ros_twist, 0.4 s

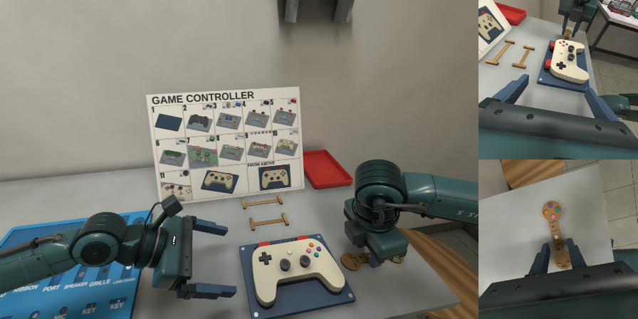R 369 -274 29, 4 -29 -96, -99 -15 0, 34. L 337 28 63, 14 -85 -50, -99 -16 0, 110. Base. Head 0 36. Camera 117 0 449, 81 0 -58, 0 -100 0

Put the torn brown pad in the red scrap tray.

right_twist: {linear: {x: 0.000, y: 0.000, z: -0.007}, angular: {x: 0.00, y: 0.00, z: 0.00}}
right_gripper: {position: 0.034}
left_twist: {linear: {x: 0.000, y: 0.000, z: 0.000}, angular: {x: 0.00, y: 0.00, z: 0.00}}
left_gripper: {position: 0.110}
cmd_vel: {linear: {x: 0.000, y: 0.000}, angular: {z: 0.000}}
head: {pan: 0.00, tilt: 0.00}
